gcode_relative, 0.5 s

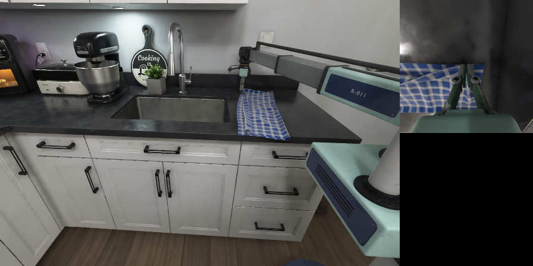R 956 312 946, 0 0 -100, 99 -15 0, 3. Base. Camera -343 532 1314, 87 5 -50, 6 -100 1

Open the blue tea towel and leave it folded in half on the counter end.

G91 G1 X0.5 Y0.7 Z-0.9 A0.0 B0.0 C0.0 S5.5
